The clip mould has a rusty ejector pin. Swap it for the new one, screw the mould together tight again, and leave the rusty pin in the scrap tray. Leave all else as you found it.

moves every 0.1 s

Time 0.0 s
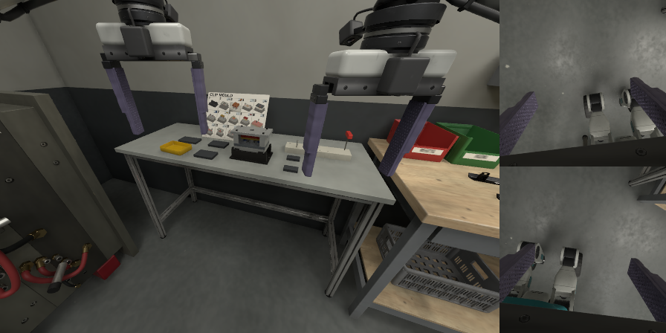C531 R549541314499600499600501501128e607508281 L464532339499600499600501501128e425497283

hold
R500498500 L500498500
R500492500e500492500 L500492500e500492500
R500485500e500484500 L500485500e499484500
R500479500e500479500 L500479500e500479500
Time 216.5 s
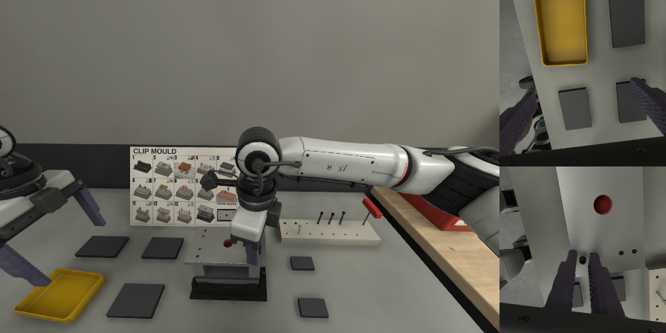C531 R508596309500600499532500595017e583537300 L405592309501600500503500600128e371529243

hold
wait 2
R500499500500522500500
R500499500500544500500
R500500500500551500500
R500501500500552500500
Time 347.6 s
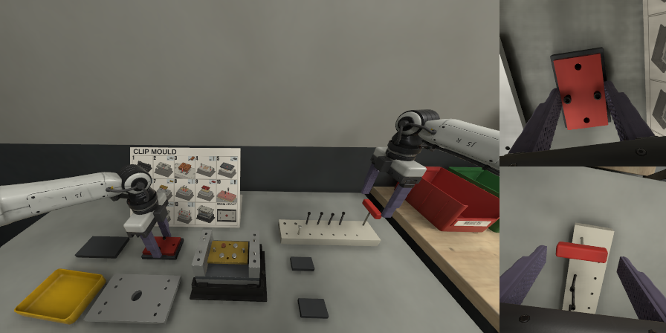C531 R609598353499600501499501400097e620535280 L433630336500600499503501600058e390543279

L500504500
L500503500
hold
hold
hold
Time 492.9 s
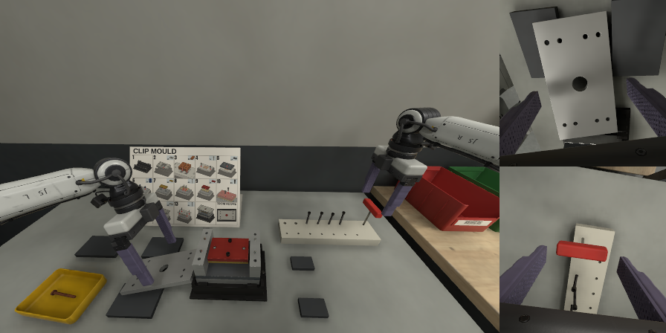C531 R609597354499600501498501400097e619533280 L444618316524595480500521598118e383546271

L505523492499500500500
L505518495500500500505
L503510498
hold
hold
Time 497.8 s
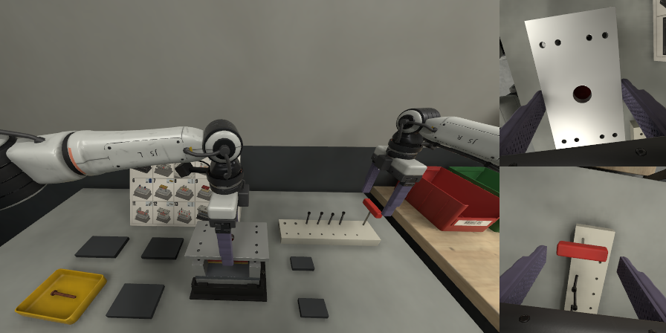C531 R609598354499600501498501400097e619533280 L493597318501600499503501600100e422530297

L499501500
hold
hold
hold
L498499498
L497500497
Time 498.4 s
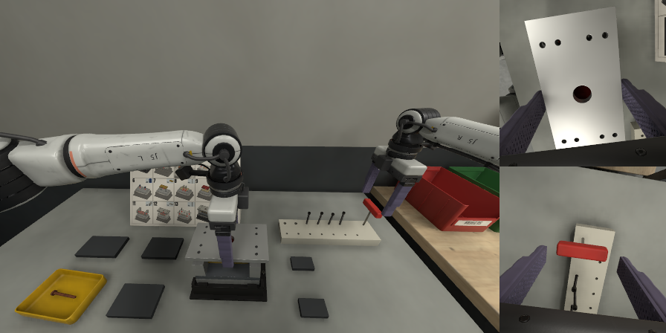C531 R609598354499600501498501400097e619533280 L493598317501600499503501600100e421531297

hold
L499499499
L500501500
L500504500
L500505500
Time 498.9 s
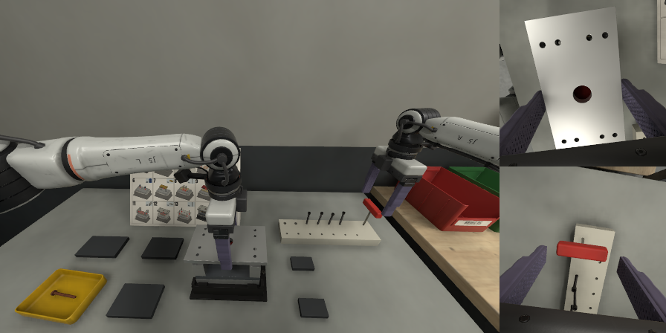C531 R609598354499600501498501400097e619533280 L492600317501600499503501600100e421532297

L500504499
L500502500
hold
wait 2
L500501500500500500528
hold
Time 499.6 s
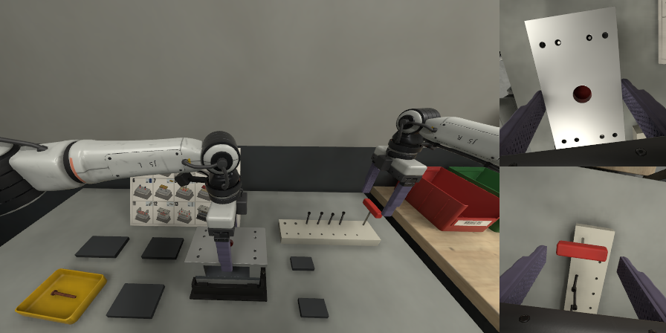C531 R609598354499600501498501400097e619534280 L492601317501600500503500600100e421532297

hold
hold
hold
hold
hold
hold
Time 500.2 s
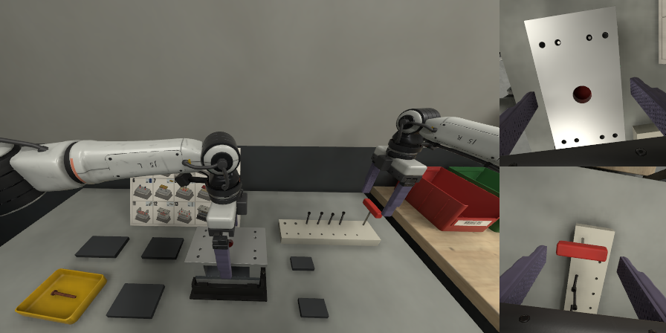C531 R609598354499600501498501400097e619534280 L492601317501600500503500600128e421532297

R489500500500499500460 L499487499
R476501500500497500460 L497473499
R463501500500496500460 L488468498
R454501501500496500500 L476472497
R451501502500496500500 L462485497
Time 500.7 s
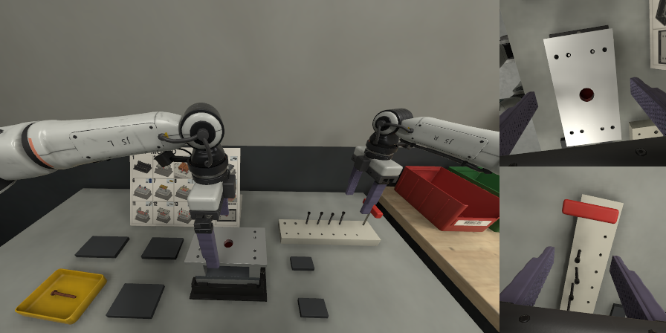C531 R592598354499600501504501400066e616533283 L484588316501600500503500600128e416527294

R451502502500496500460 L452497498
R452503502500495500467 L448503496
R452504502500495500500e479497514 L447504495e458505471
R452504501500496501500e478496513 L447504495
R456504500500496501500 L448502496
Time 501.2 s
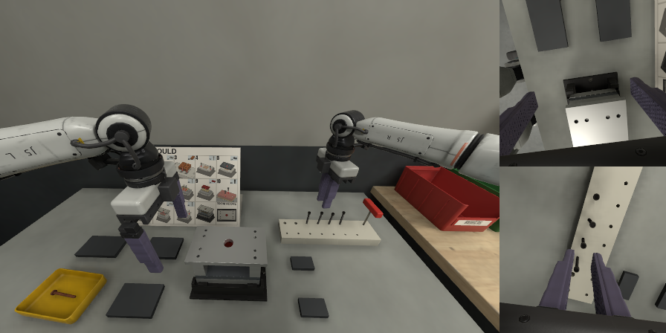C531 R565600355499600501512501401024e605532291 L456589314502600500503500600128e393530279

R468512501500497500500 L448502496
R481520501500498500500 L448502496
R492520500 L449503496
R498516500 L450503495
R501508500 L449503496
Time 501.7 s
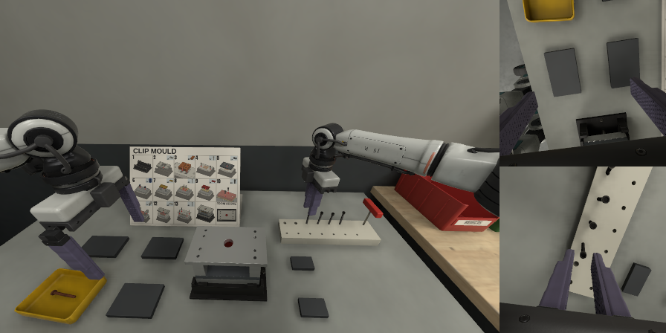C531 R558608355499600501515501401024e600536294 L430591312502600500503500600128e377535260

L448502497
R500500500 L454502496
L462503496
L472502497
L481501498
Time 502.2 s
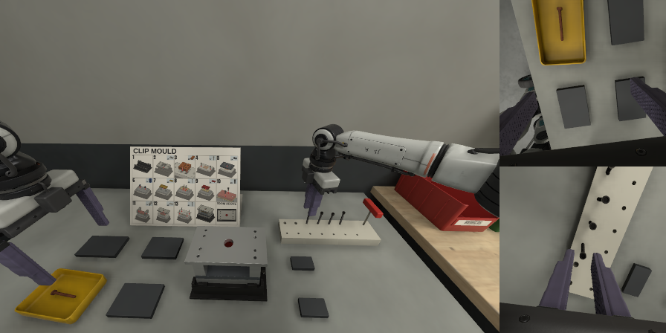C531 R558609355499600501515501401024e600536294 L406592310502600500503500600128e371539246

L491500499
hold
hold
hold
hold
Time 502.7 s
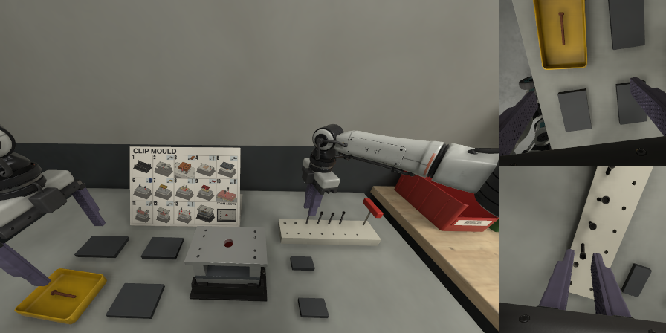C531 R558609355499600501515501401024e600536294 L405592310501600500503500600128e370539245

R501506500
R502512501500500500476
R502510501
R500503500
hold
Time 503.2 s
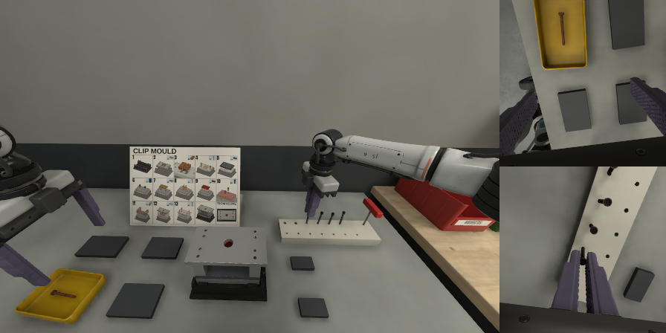C531 R558612355499600501515501401009e600538294 L405592310501600500503500600128e370539245

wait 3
R500499500
R500498499
R500497499
R501496500
R501495500
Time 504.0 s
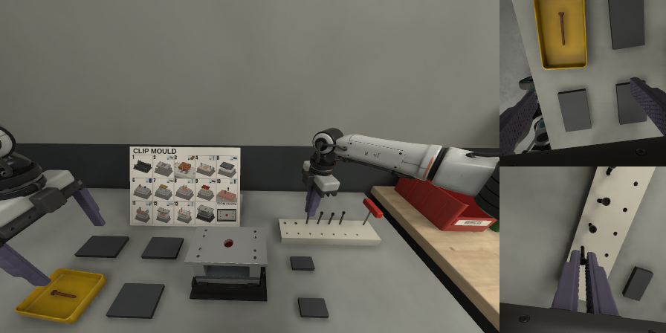C531 R559611355499600501515501401009e600537294 L405592310501600500503500600128e370539245

R501494500
R500490500
R500485500
R500482500
R500484500
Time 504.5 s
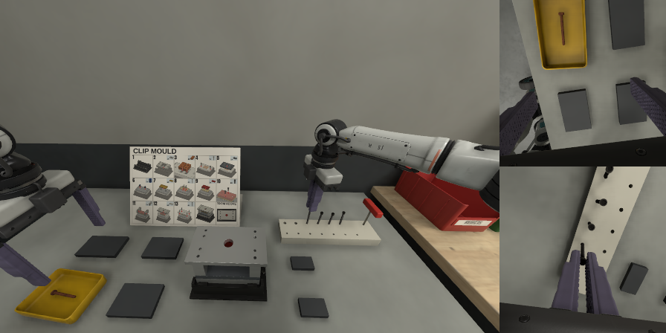C531 R559604355499600501515501401009e601534294 L405592310501600500503500600128e370539245

R500490500
hold
hold
hold
R492494492500487500500
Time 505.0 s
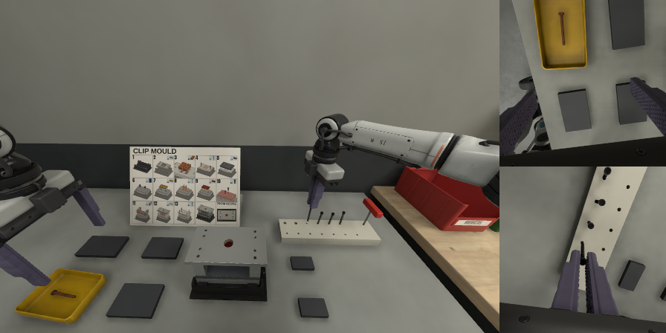C531 R559602354499600500517501402009e600533293 L405592310501600500503500600128e370539245

R483487484500474500500
R477481478500465500500
R473479474499459500500
R472478472499456500500
R471478472499456500500
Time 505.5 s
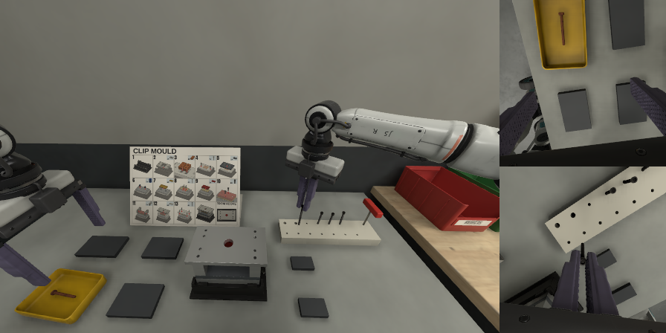C531 R545591342499600500580501439009e601529292 L405592310501600500503500600128e370539245

R471479472500456500500e493488501
R470480472499456500500e491488501
R471479472499456500500 Le500498499
R472479472499456500500
R473479472500456500500
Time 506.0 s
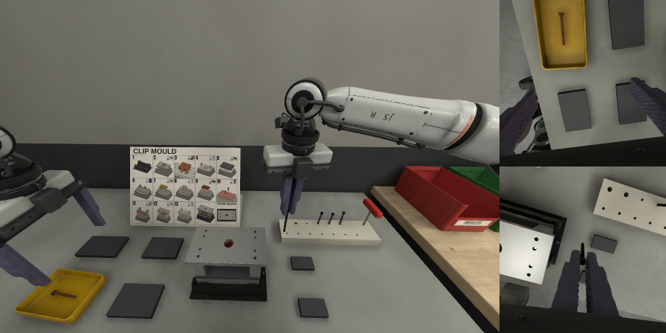C531 R530580328500600499599500512009e596523293 L405592310501600500503500600128e371539245

R472480472500456500500
R470481472499456500500
R470484470499456500500
R471488472500458500500
R475493476500462500500e480496504
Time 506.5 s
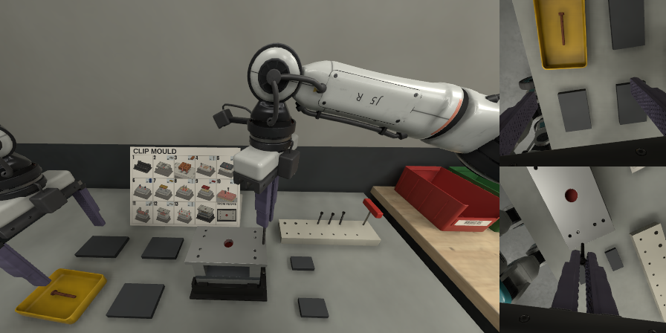C531 R512570312501600500551500586009e585520296 L405592310501600500503500600128e370539245

R483503484499476500500e487500503
R492510493499491500500
R497509498500498501500
hold
hold
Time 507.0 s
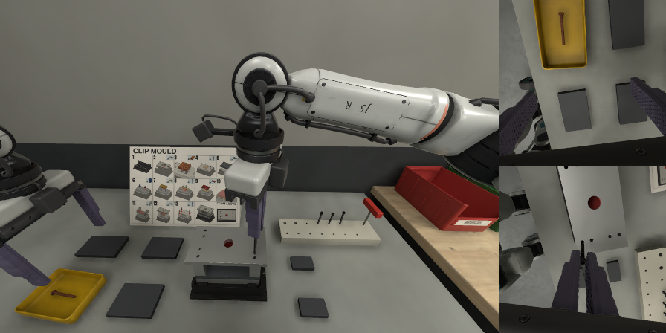C531 R509573309500600499538500593009e582521297 L405592310501600500503500600128e370539245

hold
R501504500
R501507500
R500508500
R499506500
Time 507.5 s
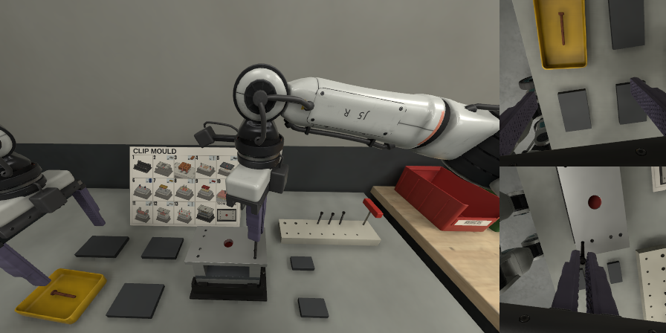C531 R509576309500600499538501592009e582522298 L405592310501600500503500600128e370539245

R499504500
R500503500
R500503499
R501503499
R500503500
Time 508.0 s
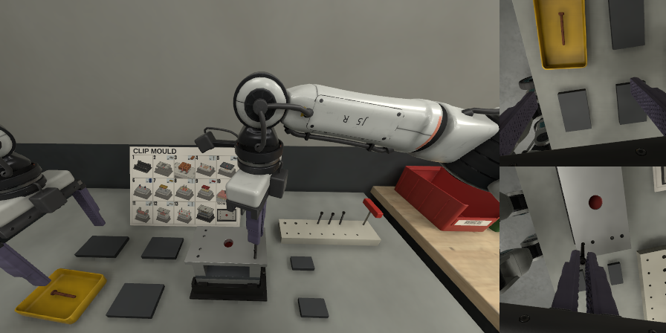C531 R509578308500600499538500593009e582523298 L405592310501600500503500600128e370539245

R500503500
R500502500
R500501500
hold
hold
R500509500
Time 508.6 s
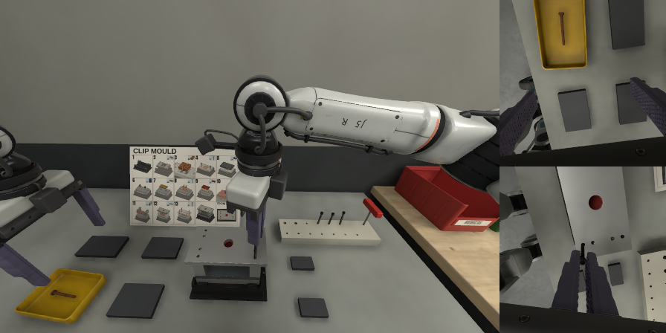C531 R509579308500600499538500593009e582524298 L405592310501600500503500600128e370539245

R500518500
R499522500
R499522500
R499522500
R499522500
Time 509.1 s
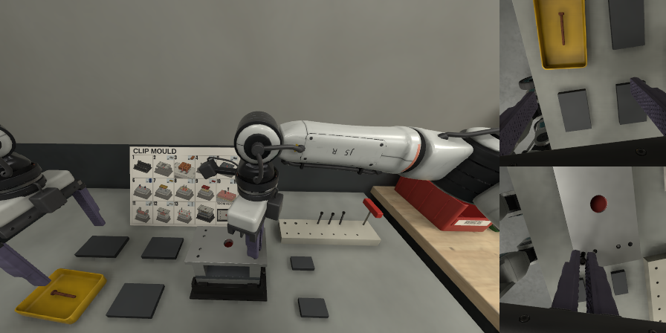C531 R508591308500600499538500592009e583530299 L405592310501600500503500600128e370539245

R499518500
R500513501500503500500
R501506500500522500500e500499500
R500502499500543500500e500493499
R500500499500552500500
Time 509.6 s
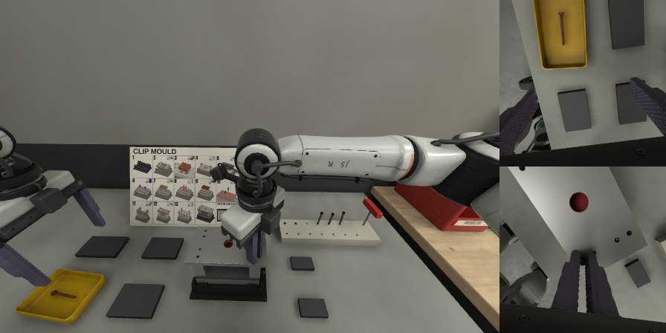C531 R509596309500600500574500568009e583531299 L405592310501600500503500600128e370539245

R500500499499553500500
R499500498499553500500
R499500498500553500500
R499500498500553501500e500491498
R499500498500553501500
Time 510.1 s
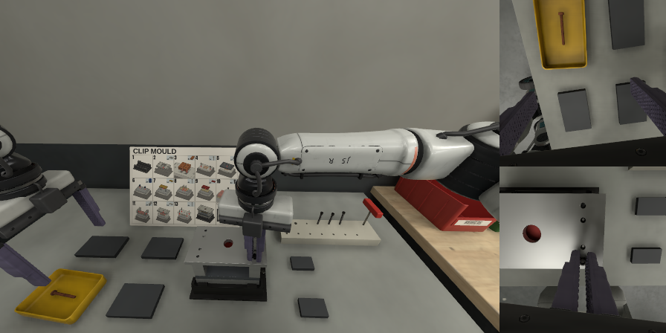C531 R509596308500600500596500473009e583528299 L405592310501600500503500600128e370539245

R499500498499553501500
R498500499499553501500
R498500499500553501500
R498500499500553501500e499491498
R498500499500553501500
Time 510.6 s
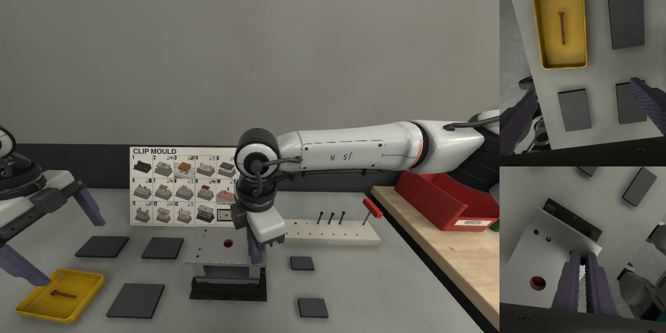C531 R509596307499600501537501407009e583524298 L405592310501600500503500600128e370539245

R498500500500553501500
R498500500500553501500
R498500500500553501500e498489497
R498500501500553501500
R498500501500553500500
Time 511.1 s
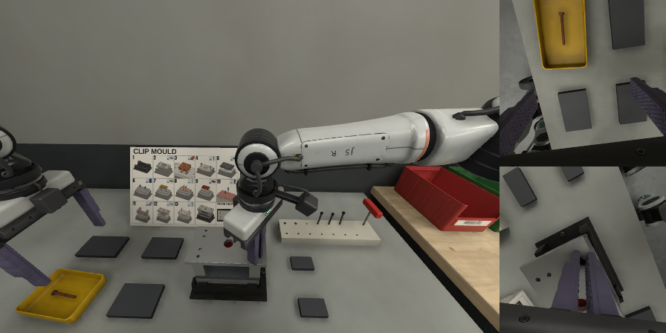C531 R508596307500600501433501426009e582519297 L405592310501600500503500600128e370539245

R498500501500553500500
R498500502501554500500
R499500502501554500500
R499500502501553501500e497485494
R499500502501553501500
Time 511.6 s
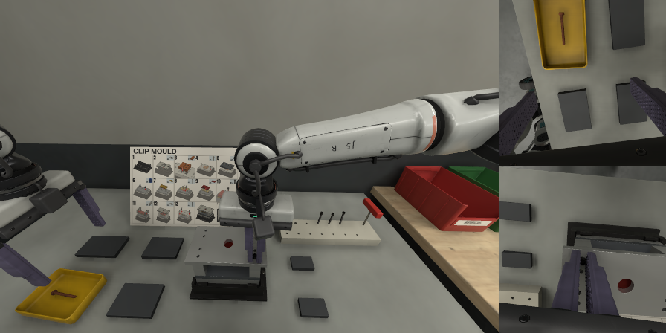C531 R508596307501600501402500519009e581513295 L405592310501600500503500600128e370539245

R500500502501553500500
R500500502500553500500
R500500502500553500500
R500501501500553499500
R501501501500550499514
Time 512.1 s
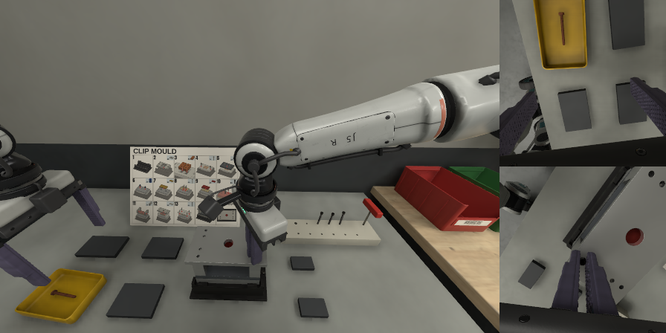C531 R508596308501600499464501593009e578506292 L405592310501600500503500600128e370539245

R501501501500531500508
hold
R501501501500502499500
R500500500
hold
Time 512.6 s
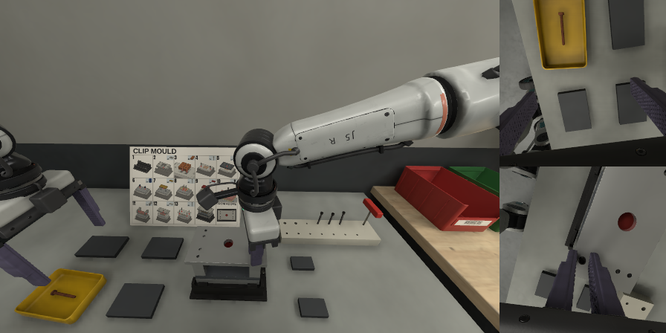C531 R508596309501600499482501598017e577504291 L405592310501600500503500600128e371539245

hold
hold
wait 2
R500500500500477500500
R500500500500455500500
R500500501500448500500
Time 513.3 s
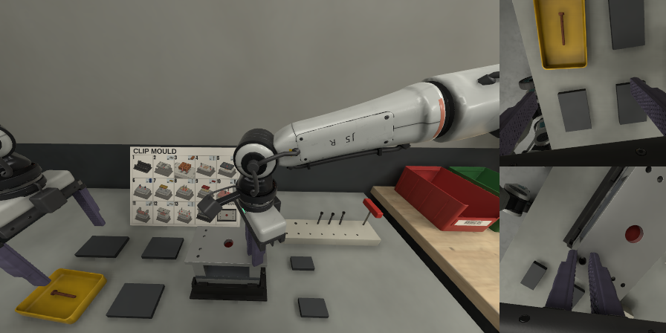C531 R508596308501600500450501587017e578507292 L405592310501600500503500600128e370539245

R500500500500448500500
R500500500500448500500e505510504
R500500500500447500500
R500500500500447500500
R500500500500448500500
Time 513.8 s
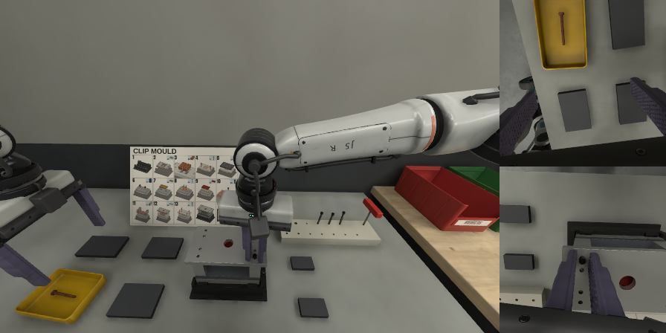C531 R508596307501600501400501504017e581514295 L405592310501600500503500600128e370539245

R500499500500448500500
R500500500500447500500
R501500500500447500500e503508502
R500500500500448500500
R500500500500448500500
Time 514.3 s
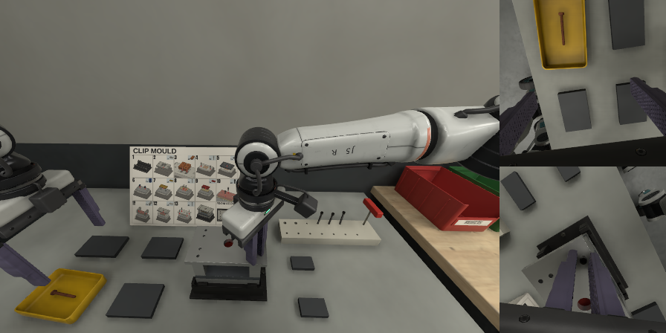C531 R508596307500600501443501418017e582519297 L405592310501600500503500600128e370539245

R499500500500447500500
R500500500500447500500
R500500500500448500500e501506502
R500500500500448500500
R500500500500447500500
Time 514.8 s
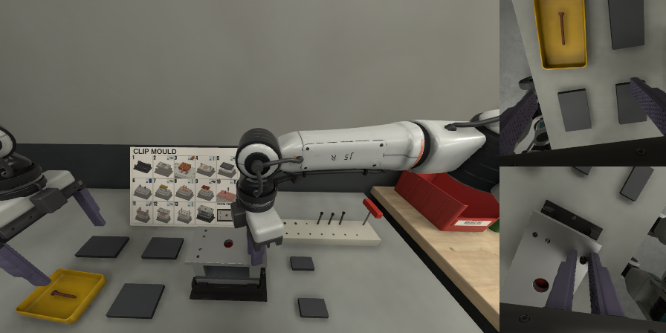C531 R509596307499600501529501404017e583524298 L405592310501600500503500600128e370539245

R500501500500447499500
R500500499500448499500
R499500500500448500500
R500500500500448500500e500506501
R500500500500448500500
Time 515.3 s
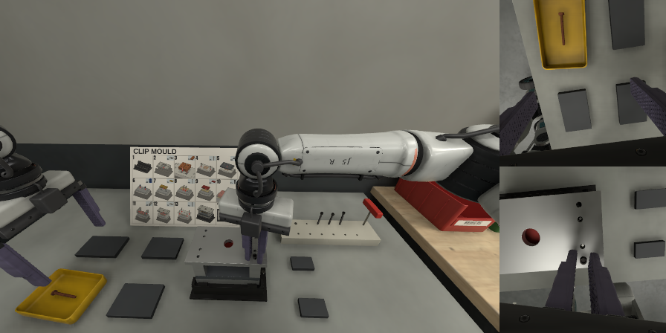C531 R509596308499600500599501483017e583529299 L405592310501600500503500600128e370539245

R500500500500447500500
R500500500500447499500
R500500500500448499500e499503501
R500500500500448500500
R501500500500451500500
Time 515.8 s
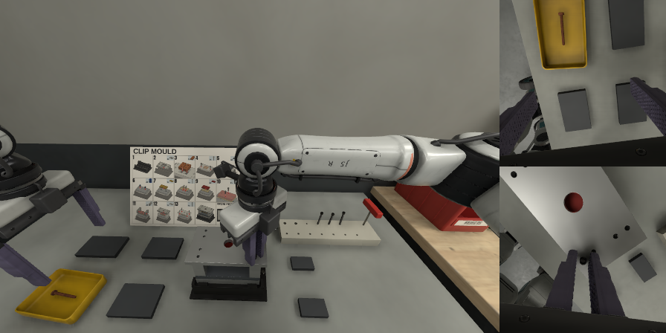C531 R509596309500600499574501567017e583532300 L405592310501600500503500600128e370539245

R501500500500469500500
R500500500
hold
R500500500500500500483
hold
